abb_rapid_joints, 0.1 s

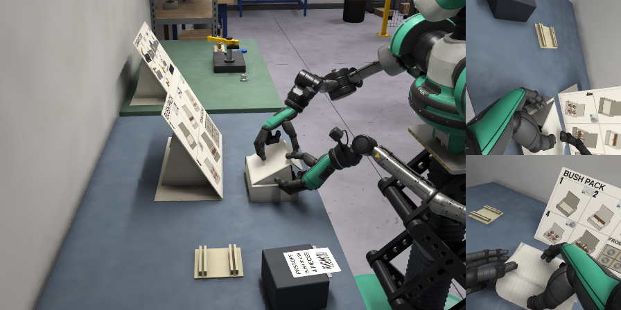R joints 50 33 -52 112 37 -80 67, 496 -23 104, -7 33 -94, 100 -3 -8, 78, tips 16 -2 124, 24 91 125, 6 91 125, -10 40 66, -21 39 60. L joints 13 34 -35 128 4 -64 159, 492 63 104, 67 -72 -18, -42 -57 71, 58, tips 14 -10 124, 23 -83 125, 7 -83 125, -10 -41 65, -21 -39 59. Torso joints 287. Base. Camera 712 1135 717, -6 -88 -47, -100 8 -1
T_ROB_R: MoveAbsJ [50.0,32.5,-51.9,112.0,36.7,-80.5,67.3], vmax, fine, tool0;
T_ROB_R: g_MoveTo 78.2;
T_ROB_R: Set_thumb [15.9,-2.3,124.0];
T_ROB_R: Set_index [23.7,90.6,125.5];
T_ROB_R: Set_middle [6.4,91.3,125.1];
T_ROB_R: Set_ring [-9.9,40.1,66.2];
T_ROB_R: Set_little [-21.2,39.2,60.1];
T_ROB_L: MoveAbsJ [12.9,33.7,-35.1,127.8,4.2,-63.7,159.2], vmax, fine, tool0;
T_ROB_L: g_MoveTo 57.9;
T_ROB_L: Set_thumb [13.9,-10.5,124.3];
T_ROB_L: Set_index [23.5,-83.2,125.3];
T_ROB_L: Set_middle [6.5,-83.5,125.4];
T_ROB_L: Set_ring [-9.6,-40.7,65.5];
T_ROB_L: Set_little [-20.9,-39.3,59.1];
Set_torso [287.4];
Set_base [0.0,0.0,0.0];

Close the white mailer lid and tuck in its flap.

T_ROB_R: MoveAbsJ [48.4,33.6,-52.9,114.0,31.9,-77.4,68.4], vmax, fine, tool0;
T_ROB_R: g_MoveTo 66.3;
T_ROB_R: Set_thumb [14.9,8.3,125.0];
T_ROB_R: Set_index [23.7,88.1,125.5];
T_ROB_R: Set_middle [6.4,89.4,125.1];
T_ROB_R: Set_ring [-9.9,40.1,64.7];
T_ROB_R: Set_little [-21.2,39.2,58.6];
T_ROB_L: MoveAbsJ [12.9,33.7,-35.1,127.7,4.2,-63.7,159.1], vmax, fine, tool0;
T_ROB_L: g_MoveTo 57.8;
T_ROB_L: Set_thumb [15.2,-10.2,124.3];
T_ROB_L: Set_index [23.4,-82.6,125.3];
T_ROB_L: Set_middle [6.6,-83.7,125.4];
T_ROB_L: Set_ring [-9.6,-40.7,65.6];
T_ROB_L: Set_little [-20.6,-39.3,59.2];
Set_base [-0.1,-0.2,0.0];
